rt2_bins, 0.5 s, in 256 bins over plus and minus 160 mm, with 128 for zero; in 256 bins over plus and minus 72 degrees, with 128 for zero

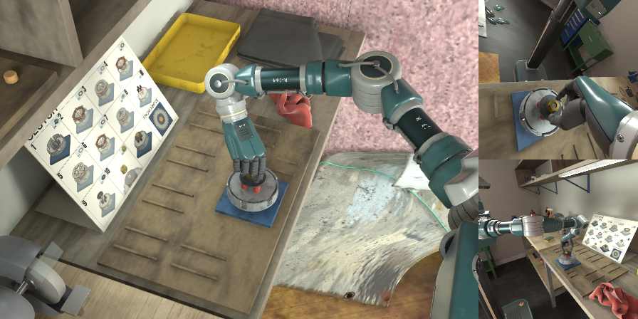R 522 -318 116, 0 1 -100, -74 67 1, 21, tips 15 22 125, 16 71 126, 6 44 72, -10 41 63, -21 39 57. Base. Camera 246 503 1084, 24 -64 -73, -94 -35 0

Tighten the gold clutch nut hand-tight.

0 127 129 128 128 128 232 202 128 128 128 128 128 128 128 128 129 128 127 130 128 127 129 128 128 128
